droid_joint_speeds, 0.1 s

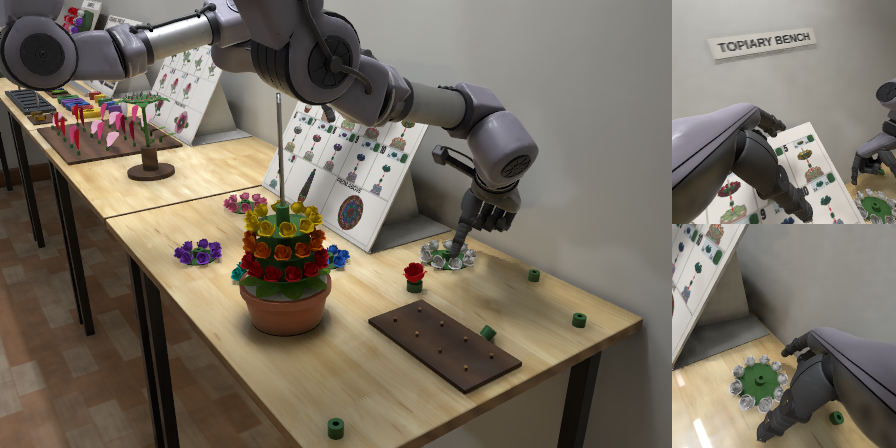R joints 20 -6 55 28 -52 -36, 528 -110 52, -15 23 -96, 88 48 -2, 66, tips 15 -9 124, 25 101 125, 5 44 74, -11 40 66, -27 38 59. L joints -15 -7 117 43 -41 -30, 462 115 257, 45 -49 -75, -82 11 -56, 96, tips 15 12 123, 26 -105 124, 5 -106 125, -16 -106 122, -40 -102 103. Torso joints 587. Base. Camera -151 -764 468, 50 77 -39, 84 -55 0

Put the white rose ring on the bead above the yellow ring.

[0.11, -0.08, -0.31, -0.02, 0.21, -0.05, 0.31, 0.000, 0.000, 0.000, 0.000, 0.000, 0.000, 0.000, 0.000, 0.000, 0.000, 0.000, 0.000, 0.000, 0.000, 0.000, 0.00, -0.01, 0.00, 0.00, 0.00, 0.00, 0.00, 0.000, 0.000, 0.000, 0.000, 0.000, 0.000, 0.000, 0.000, 0.000, 0.000, 0.000, 0.000, 0.000, 0.000, 0.000, 0.000, 0.000, 0.000, 0.00]
